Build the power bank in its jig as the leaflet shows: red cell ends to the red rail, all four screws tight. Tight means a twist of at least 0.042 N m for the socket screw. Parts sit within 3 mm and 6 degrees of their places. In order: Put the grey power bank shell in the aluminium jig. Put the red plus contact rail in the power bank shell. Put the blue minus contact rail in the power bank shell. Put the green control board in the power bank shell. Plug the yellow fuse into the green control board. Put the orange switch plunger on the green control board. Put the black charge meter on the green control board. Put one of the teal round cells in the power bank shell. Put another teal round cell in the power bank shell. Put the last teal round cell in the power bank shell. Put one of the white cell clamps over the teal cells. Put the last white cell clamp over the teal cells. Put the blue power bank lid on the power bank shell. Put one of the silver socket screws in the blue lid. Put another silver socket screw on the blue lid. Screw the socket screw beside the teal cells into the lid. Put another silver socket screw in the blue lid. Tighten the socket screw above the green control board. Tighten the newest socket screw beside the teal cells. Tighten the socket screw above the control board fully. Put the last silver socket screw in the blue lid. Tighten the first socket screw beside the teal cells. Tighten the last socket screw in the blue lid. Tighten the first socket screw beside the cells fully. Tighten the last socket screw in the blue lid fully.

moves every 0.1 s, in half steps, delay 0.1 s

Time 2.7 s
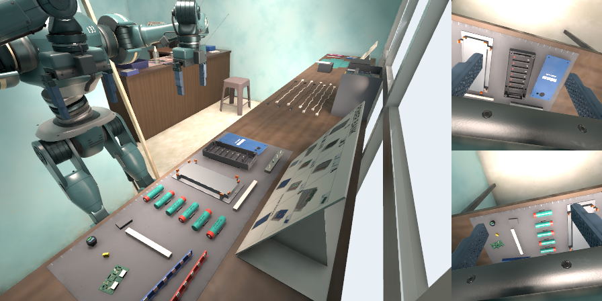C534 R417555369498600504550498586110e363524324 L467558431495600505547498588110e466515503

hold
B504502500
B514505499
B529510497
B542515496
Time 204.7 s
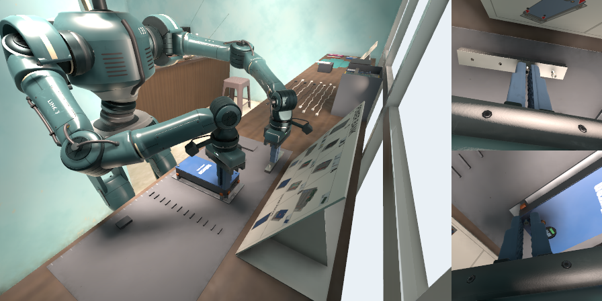C534 R499606362496600500440498580012e426566343 L542612401505600495446498416005e511536469

R499488498 L500486500
R496478495 L496470498500498500500
R484480479500498500500 L482450499500490500500
R469488463500496500500 L460440497500480500500
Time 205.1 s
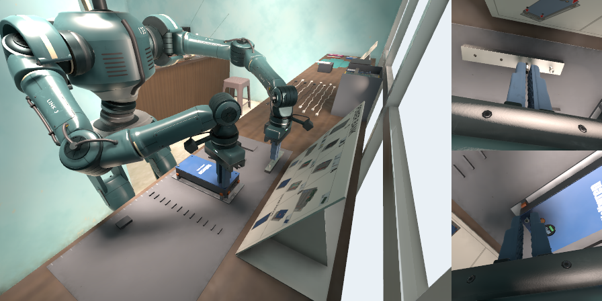C534 R498603360496600499439498579012e425565341 L540606401505600495449498414005e512533471

R447494440500496500500 L432448496500464500500
R431496422500496500500 L407468493501450502500
R421500412500494500500 L384486490501440502500
R419502410500494500500 L372494487501434502500
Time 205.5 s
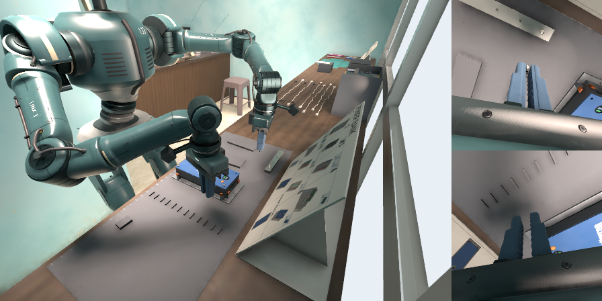C534 R484602345496600499436498577012e412566331 L523598400507600497479498402005e513528475

R421502409500494500500 L368500488501432502500
R422504411501494502500 L369504486500432500500
R428506419501494502500 L373504488500432500500
R436506428 L374502490500434503500e489492456
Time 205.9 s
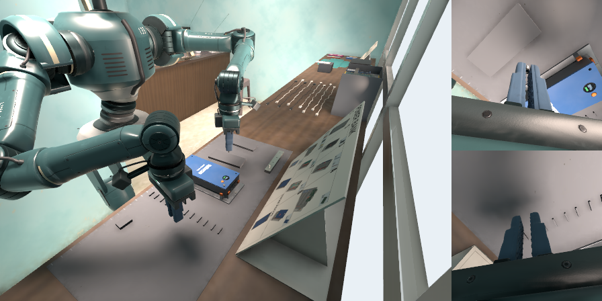C534 R468603327496600499433498574012e393564322 L496598399508600500528498404005e512527470

R453504448500496500500 L386500491500438503500e488496454
R469502466 L397500493501444502500e488502454
R487500482 L426500496500460500500e488502464
L455498497500474500500
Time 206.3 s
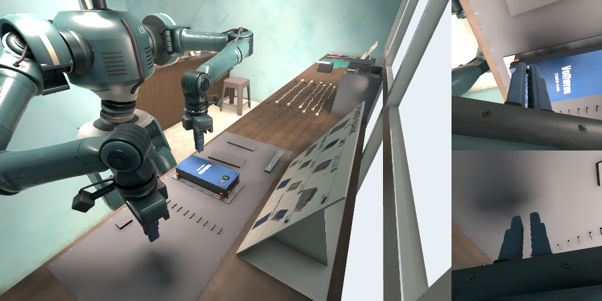C534 R461603319496600500432498573012e385561320 L475598398507600503561498421005e509526461

L480498497
hold
hold
R500500500
R501500502
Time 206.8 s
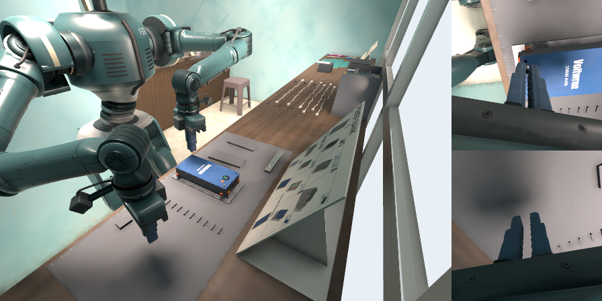C534 R461603319496600499432498573012e385562319 L472598398506600503565498424005e509526459

R508498511 L500500500500498500500
R521496524
R545496549
R563498570
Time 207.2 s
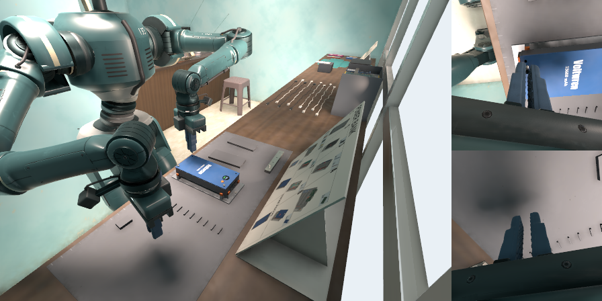C534 R466603324496600499432498573012e390563321 L472598398507600503566498425005e509526459

R578500586
R583500593
R585500599
R585500602
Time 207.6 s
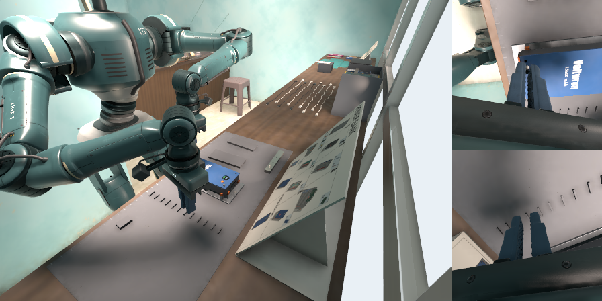C534 R482603343496600499432498573012e409566329 L472598398507600503566498425005e509526459

R580502595
R570502582
R552502559
R533502537
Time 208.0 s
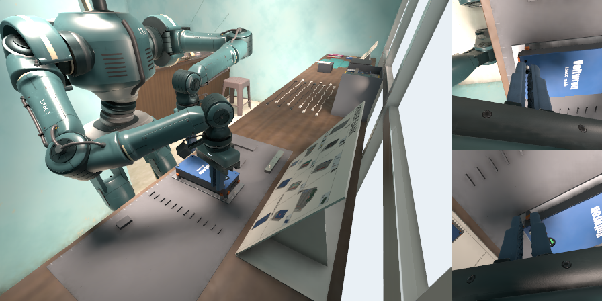C534 R497603360496600499432497573012e425565340 L472598398506600503566498425005e509526459

R516500515
hold
R500500500
hold
R499502498500504500500 L500502500
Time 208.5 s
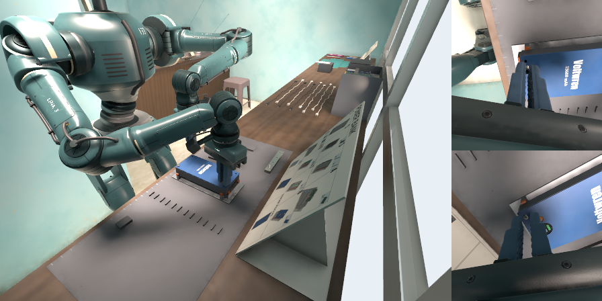C534 R499603362496600499432498573012e427565342 L472598398506600503566498425005e509526459

R499504498500524500500 L500506503
R499506496500542500500 L498510504
R498508497500534500500 L498510504
R499510498 L498510501
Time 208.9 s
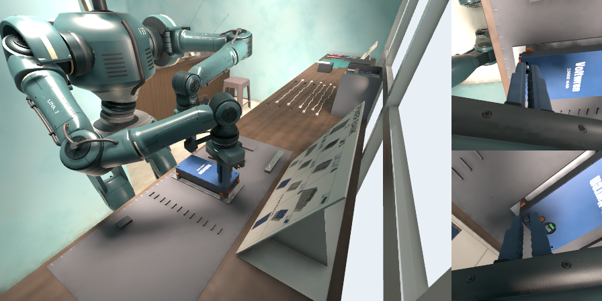C534 R499604361496600500448498586012e426566342 L472599399506600503566498425005e509527460

R499508498 L500508500
R502506499 L502508499
hold
hold
